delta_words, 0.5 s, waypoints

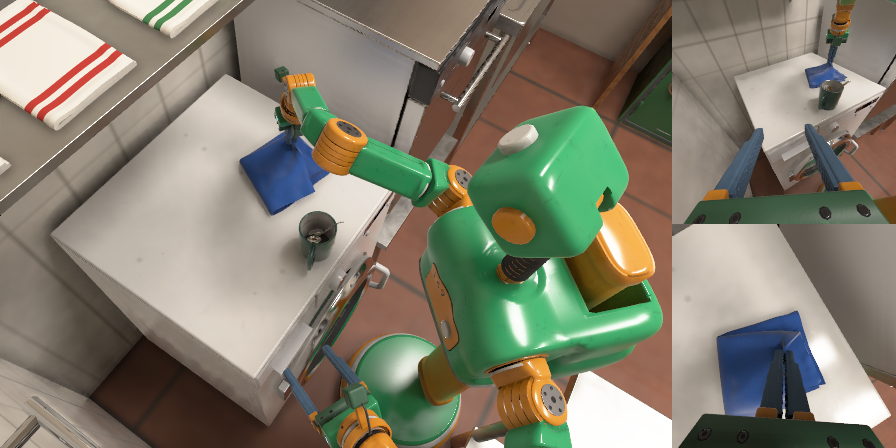R -30 912 720, -8 97 24, 94 -1 35, 3. L 22 782 172, -46 53 71, 84 1 54, 60. Camera 1837, 7 88 48, 100 -8 0

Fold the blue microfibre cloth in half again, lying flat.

R left 10 down 16 away 39 ccw 19 close 2 L right 0
